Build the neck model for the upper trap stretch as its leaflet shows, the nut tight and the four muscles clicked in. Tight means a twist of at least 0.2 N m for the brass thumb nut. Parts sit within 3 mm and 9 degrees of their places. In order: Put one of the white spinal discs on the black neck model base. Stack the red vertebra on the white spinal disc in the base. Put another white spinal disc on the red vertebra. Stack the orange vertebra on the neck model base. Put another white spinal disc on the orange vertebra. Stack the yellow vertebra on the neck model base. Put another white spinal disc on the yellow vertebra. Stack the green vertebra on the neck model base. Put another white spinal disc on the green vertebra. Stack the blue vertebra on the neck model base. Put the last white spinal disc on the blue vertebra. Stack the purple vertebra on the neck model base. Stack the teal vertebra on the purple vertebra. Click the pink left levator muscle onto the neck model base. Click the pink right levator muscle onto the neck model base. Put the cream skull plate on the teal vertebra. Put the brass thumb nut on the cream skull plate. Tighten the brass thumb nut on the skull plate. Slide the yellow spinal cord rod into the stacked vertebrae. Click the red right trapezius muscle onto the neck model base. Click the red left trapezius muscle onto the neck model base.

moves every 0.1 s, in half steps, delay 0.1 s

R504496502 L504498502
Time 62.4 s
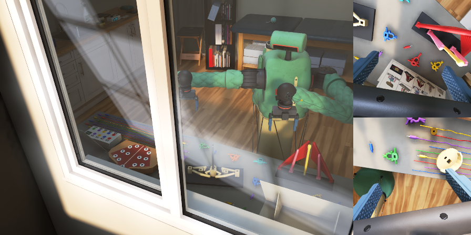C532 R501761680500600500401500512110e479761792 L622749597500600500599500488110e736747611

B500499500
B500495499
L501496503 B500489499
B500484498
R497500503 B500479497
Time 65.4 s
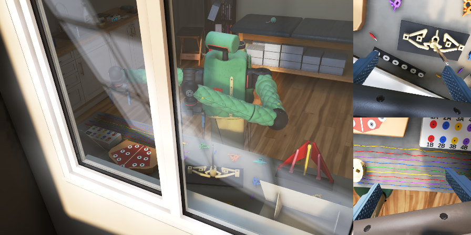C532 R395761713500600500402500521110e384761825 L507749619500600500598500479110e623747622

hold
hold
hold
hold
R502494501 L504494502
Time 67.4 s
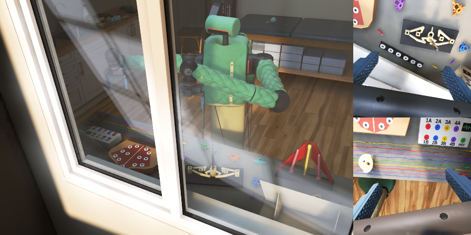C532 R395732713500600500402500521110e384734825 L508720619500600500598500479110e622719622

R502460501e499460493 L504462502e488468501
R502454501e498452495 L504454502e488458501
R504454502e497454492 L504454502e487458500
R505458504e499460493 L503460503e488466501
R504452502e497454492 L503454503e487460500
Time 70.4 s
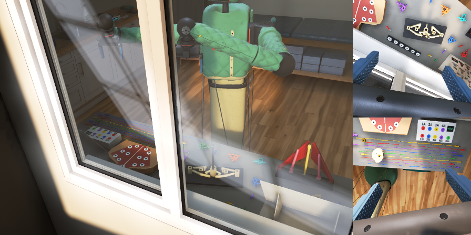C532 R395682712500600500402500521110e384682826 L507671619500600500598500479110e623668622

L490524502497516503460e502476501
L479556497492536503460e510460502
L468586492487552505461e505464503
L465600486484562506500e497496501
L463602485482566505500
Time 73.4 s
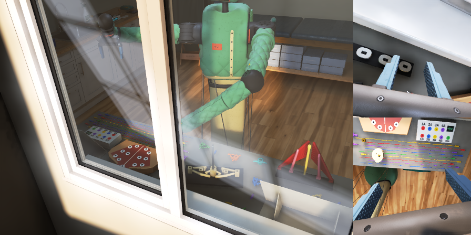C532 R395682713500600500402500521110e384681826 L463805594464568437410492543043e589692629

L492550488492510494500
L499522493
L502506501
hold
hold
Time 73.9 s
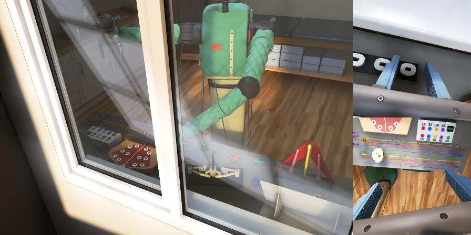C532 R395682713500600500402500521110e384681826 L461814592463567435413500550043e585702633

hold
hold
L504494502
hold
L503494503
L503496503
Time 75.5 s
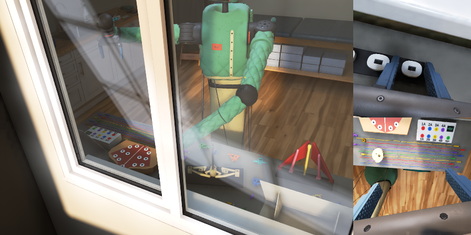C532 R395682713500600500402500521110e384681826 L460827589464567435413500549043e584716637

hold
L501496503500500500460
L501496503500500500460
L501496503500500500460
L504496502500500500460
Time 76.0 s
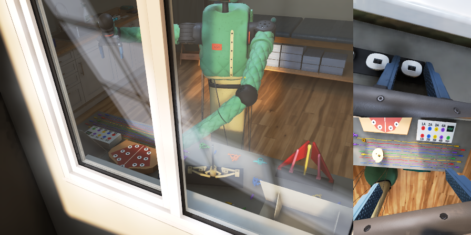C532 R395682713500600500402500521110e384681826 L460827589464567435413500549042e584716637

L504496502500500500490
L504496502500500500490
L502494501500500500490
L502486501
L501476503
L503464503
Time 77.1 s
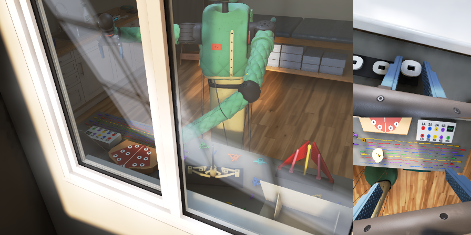C532 R395682713500600500402500521110e384681826 L461816589464567435413500549034e587709634

hold
hold
L517480516
L539462531499496502500
L569440541499490502500
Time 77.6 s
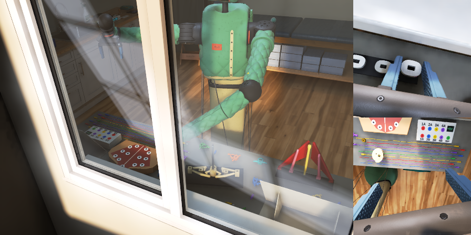C532 R395682712500600500402500521110e384681826 L462813591464567435413500549034e588707633

L591428546498484504500e561456473
L605424548497480503500
L611428551497478503500
L615434551497480503500
L615434551495480502500
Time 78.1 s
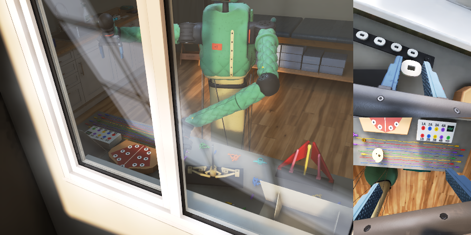C532 R395682713500600500402500521110e384681826 L487796604472565429406498535034e608696625

L615432551495482502500e569466488
L613428547495484502500e569458490
L614424539495486502500
L615422533496488500500
L608430519497490501500
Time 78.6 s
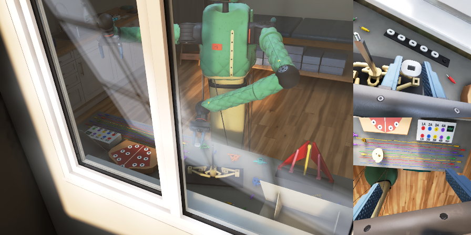C532 R395682713500600500402500521110e384681826 L516777615480561423403497522034e630685622

L598438508497492501500
L572462502e553472505
L543484502
L521496503
L510500502500498500500
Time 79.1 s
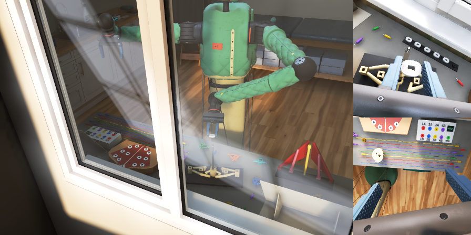C532 R395682713500600500402500521110e384681826 L535767617483560421402497518034e649676623

hold
hold
hold
hold
hold
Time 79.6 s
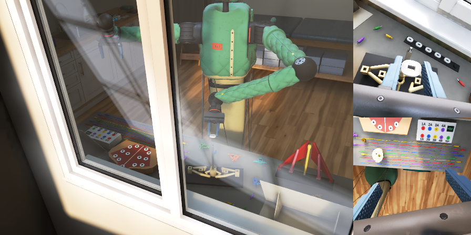C532 R395682712500600500402500521110e384681826 L535767617484560421402497518034e650677623

hold
hold
L502496496
L502496490501500498500
L502498486
L502498486503500499500
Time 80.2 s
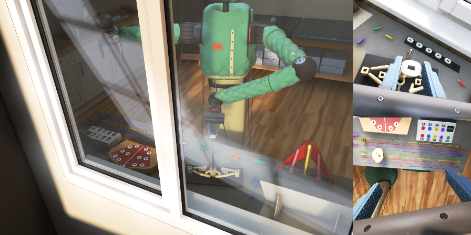C532 R395682713500600500402500521110e384681826 L535767616484560422402497518034e650676623

L502498486
L500496487503500499500
L500498487
L500498487503500499500
L502498486503498499500
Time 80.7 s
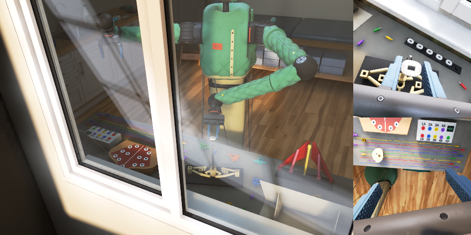C532 R395682713500600500402500521110e384681826 L534767612485562423402498518034e650675623

L502496486
L500496487501500498500
L500496487501500498500
L500498487503500499500
L501498487503500499500
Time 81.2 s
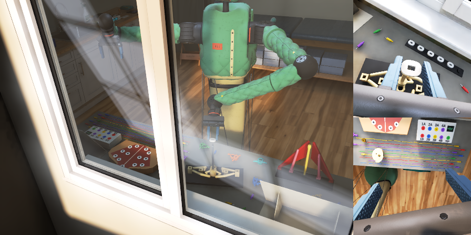C532 R395682713500600500402500521110e384681826 L534767608486563424401499517034e650674623

L501500487503500499500
L501502489
L501508494501500498500
L503512497
L503516499
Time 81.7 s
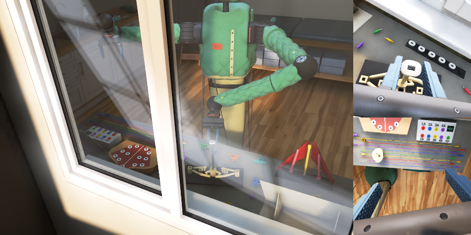C532 R395682713500600500402500521110e384681826 L533769605487565425401500517034e650674623

L502516501
L503520503e481512498
L503524503
L504526502
L502530501
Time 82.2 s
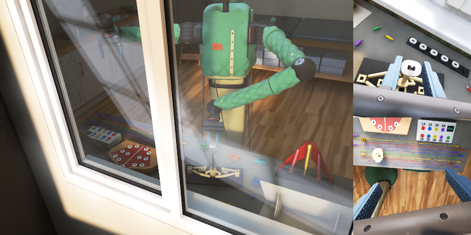C532 R395682713500600500402500521110e384681826 L533775604487565425401500517034e649677623

L502544501
L502556501
L502574501
L502586501
L504594502e473566505
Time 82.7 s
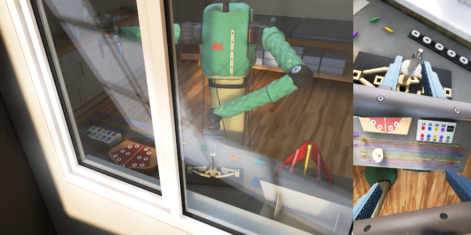C532 R395682713500600500402500521110e384681826 L533788604488565425401500517034e646686623

L504590502e471562506
L502580501e472556507
L502566501e477548507
L502544501
L504530502
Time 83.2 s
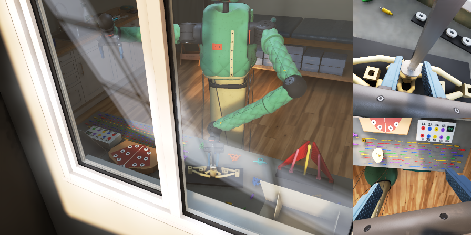C532 R395682713500600500402500521110e384681826 L533812604488565425401500517034e641701625

L504512502
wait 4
L502498501
L500498500
hold
hold
L502496501499500502514
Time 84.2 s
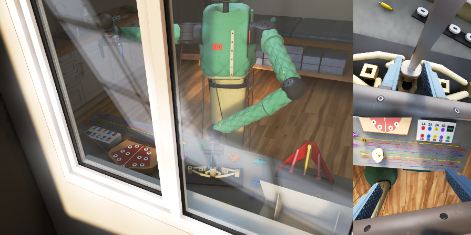C532 R395682713500600500402500521110e384681826 L533815604488565425401500517034e640704625

L502496501499500502509
hold
hold
L503494503
L504482515
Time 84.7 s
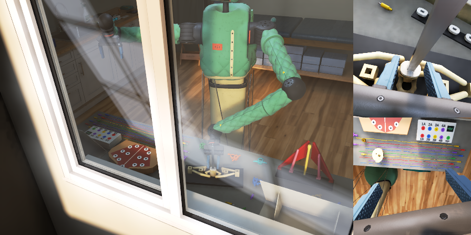C532 R395682712500600500402500521110e384681826 L533815604487565425401500517043e641704625

L509468528
L521462540
L538464546502498501540
L561470539506490505540e545488503
L588474525511480509540e571488508
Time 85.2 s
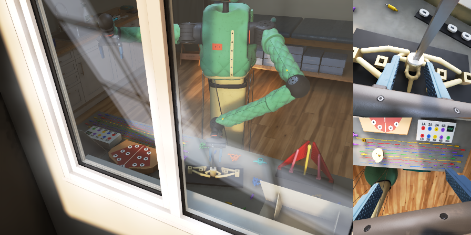C532 R395682713500600500402500521110e384681826 L539807613488566425401499515043e645701625

L610482504517470510540e594488515
L625490487524462511533e608492523
L631498468526454510500e608492528
L633504455524450509500e600492531
L630506443523446508500e585492530
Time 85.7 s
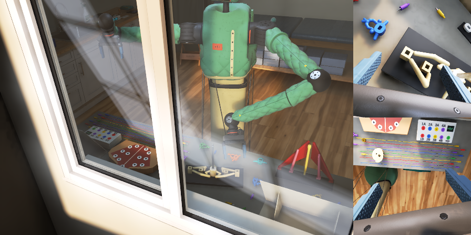C532 R396682713500600500402500521110e384681826 L569805610503578437402490482101e672698630

L627510435520446505500e569494527
L619512429517446501500e547500522
L615514423513446500500e538500518
L609514420510448498500e523506513
L606514417508452497500e512508508
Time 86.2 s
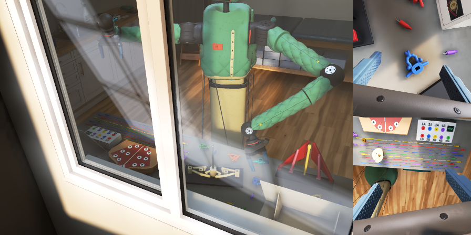C532 R395682713500600500402500521110e384681826 L600808592527587458423493437101e691696638

L606516412504454495500e503510503
L603520411503458495500e492514498
L593520417503468495500e486518496
L575520429501480494500e479516493
L550522448500490496500
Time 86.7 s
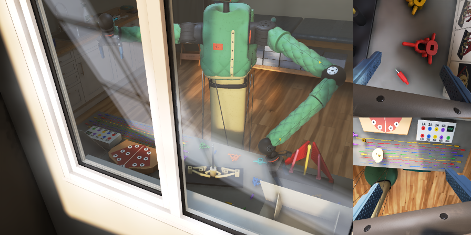C532 R395682712500600500402500521110e384681826 L626814569543587475451499413101e694698640

L528522467
L513514486
hold
L502498501
hold
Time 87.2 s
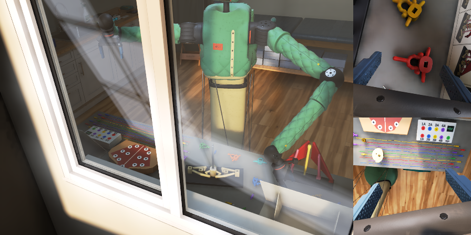C532 R395682713500600500402500521110e384681827 L631818563545586476453500412101e692700639

L502502501
L504516495
L509532491
L511542490
L510544493
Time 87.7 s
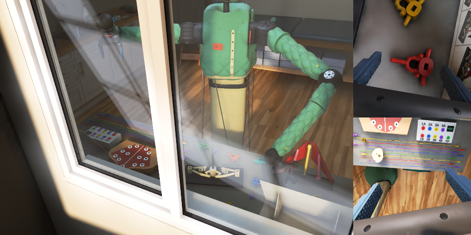C532 R395682713500600500402500521110e384681826 L632823561545586476453500412101e691703639

L508536497
L508524497
L504512500
hold
hold
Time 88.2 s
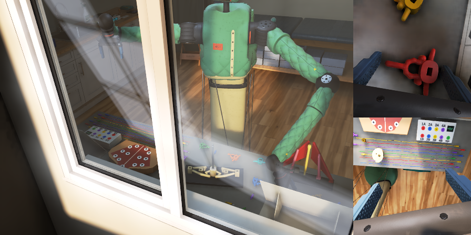C532 R395682713500600500402500521110e384681827 L634830560545586476453500412101e688708639

L502496501501500498460
L502498501501500498460
L502498501500500500460e484500492
L504498502499500502460
L504496502500500500490
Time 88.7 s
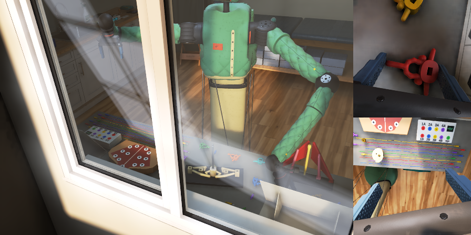C532 R395682713500600500402500521110e384681826 L634830560545586476453500412086e687707639

L503488503500500500490
L501476503500500500490
L502464501
L502456501
L502454501
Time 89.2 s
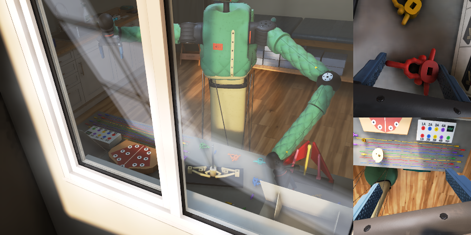C532 R395682712500600500402500521110e384681827 L634825560545586476453500412086e689705639

L502462501
L502476501
hold
hold
hold
L501498503
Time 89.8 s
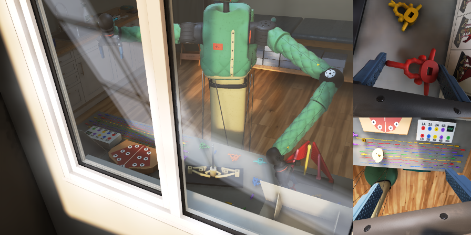C532 R395682712500600500402500521110e384681826 L634819560545586476453500412086e692701639

hold
L501498503
hold
hold
L484478506500498500500
L460456515e478484485
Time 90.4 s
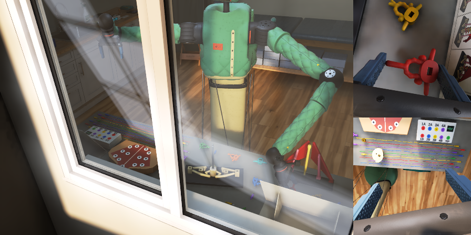C532 R395682713500600500402500521110e384681827 L633819560546586476453500412086e692701639

L433440531500496500500e466478478
L414436548501494498500
L401430553502492496500
L401428553502490496500
L395424551502490496500e433480469
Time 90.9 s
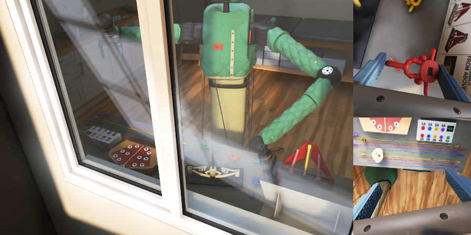C532 R395682713500600500402500521110e384682826 L613803570548585478457501410086e686696635

L396424549501490498500e428478469
L394426548501490498500e421486470
L396430549501488498500e418492473
L393436552500488500500e415494474
L391440551499488502500e410498476
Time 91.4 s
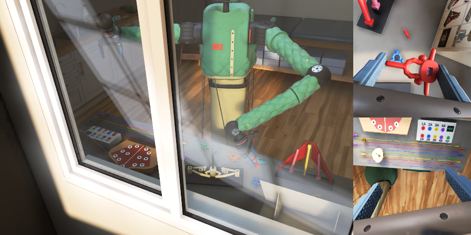C532 R395682712500600500402500521110e384681826 L584784583551584484466502406086e670690629

L388444552499486502500e406500479
L385448553498486504500e399492480
L386454557498488504500e390466480
L389456559498490504500e387446483
L398460559498490504500e390452489
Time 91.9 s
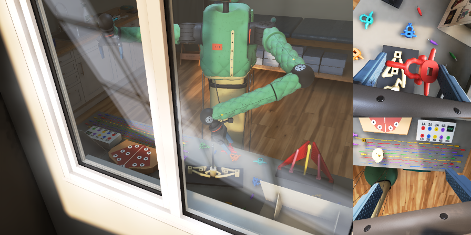C532 R395682712500600500402500521110e384682826 L554771597551585488477500403086e648686623

L414470553500492504500e409480496
L439486542e432504500
Re496500489 L464500530e453514501
L486504516e469512501
hold
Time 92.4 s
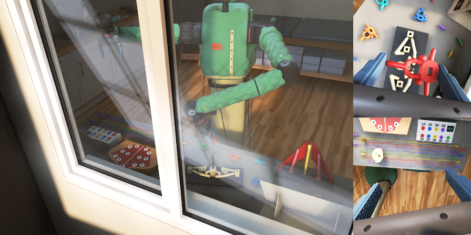C532 R395682713500600500402500521110e384681826 L536767607550586490482499402086e630679622

L502496501
hold
hold
L504498511500498500500e480496500
L507498519501498498500e480488500
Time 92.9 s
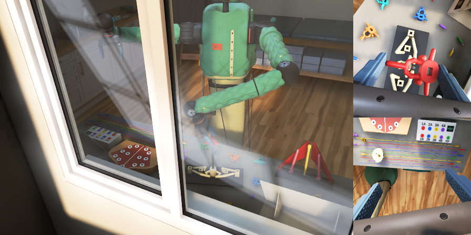C532 R395682713500600500402500521110e384681826 L535767608550586490482499402086e629679622

L508498521e482482501
Re498488495 L505496518e480482500
L507502519502500501500e480492500
Re496504489 L506508516e487510499
L503504508
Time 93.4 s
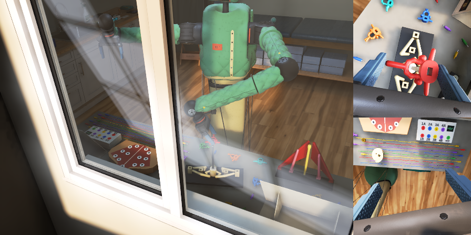C532 R395683713500600500402500521110e384682826 L537769612551586491482500402086e627675622

L503510503
L503516503
L504516502
L504520502
L504524502
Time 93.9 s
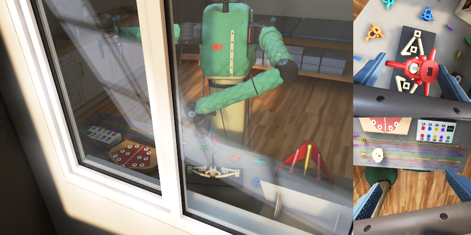C532 R395682713500600500402500521110e384682826 L537772613550586492482501402086e627677622

L502526501
L502528501
L504540502
L504554500e474536504
L502572501500500500500e469544505
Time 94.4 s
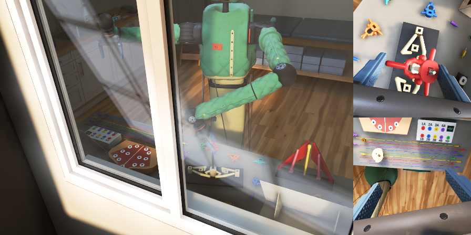C532 R395682713500600500402500521110e384682826 L537782613551586492482501402086e626682622

L502582501e468554507
L502590501e467562509
L502584501e471564511
L504576500e481572513
L504562500
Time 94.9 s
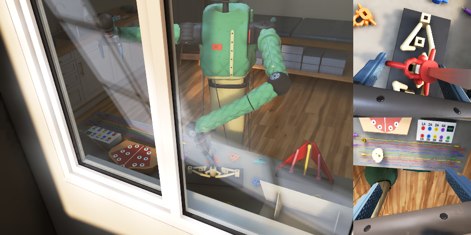C532 R395682713500600500402500521110e384682826 L537804613551586492482501402086e621695624

L504544500
L502528501
L502514501
hold
hold
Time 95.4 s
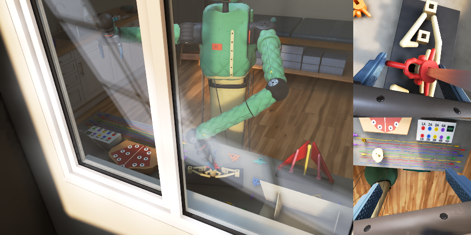C532 R395682713500600500402500521110e384682826 L537813613551586492482501402086e620704626

L502496501500500500515
hold
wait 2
L501492503
L491476505
L480456506499502502500
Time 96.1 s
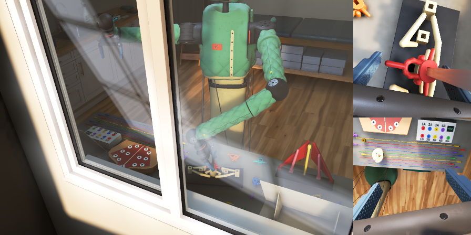C532 R395682712500600500402500521110e384682826 L537813613551586492482501402101e620704625

L456446510501516507500
L435450512505534513460
L425460505505550518460e465474499
L426468494502560519460e470472499
L432478484499564517460e474472499
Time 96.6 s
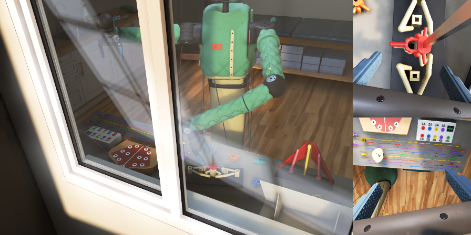C532 R395682713500600500402500521110e384682826 L523802614541590484461501408097e616697625

L436482477497564516468
L439486470493566515500
L440488468490566513500
L442494469487566509500e475484502
L443500471484566506500
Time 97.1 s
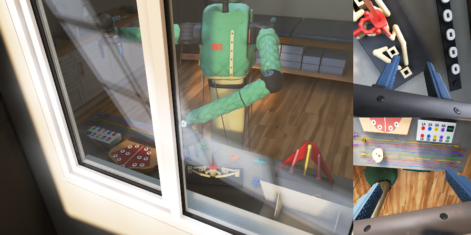C532 R395682712500600500402500521110e384682826 L506798608513592464417490445043e613690624

L440506472480566504500
L442512473477564503500
L445516472473562501500
L446522469471562500500e458506509
L448526465469560497500e453512511
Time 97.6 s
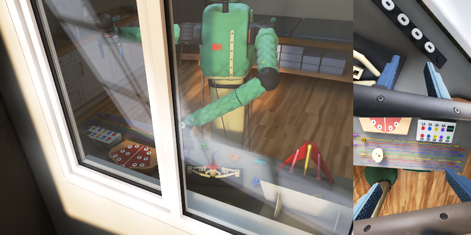C532 R395682713500600500402500521110e384682826 L490801600485584448401484503043e607688625

L450528460465558495500e457526513
L457532460465552495500e474558512
L468530459469542495500e490568513
L482538467479526497500e483564514
L488532479491510500500
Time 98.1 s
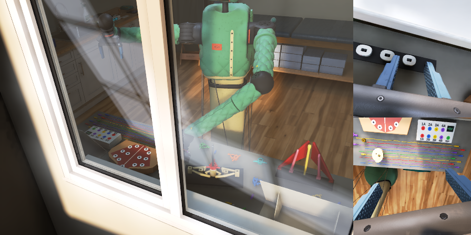C532 R395682713500600500402500521110e384682826 L478808590463571440413496549043e601695627

L495522491
hold
L504498502499500502500
hold
hold
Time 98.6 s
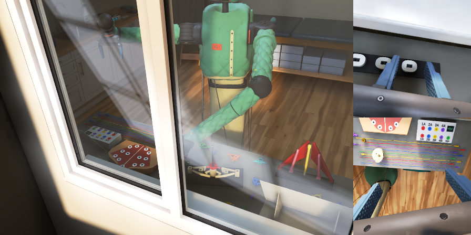C532 R395682713500600500402500521110e384682826 L475814586458567439417500556043e599700628

hold
hold
hold
L504496502
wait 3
L497516497500496500500
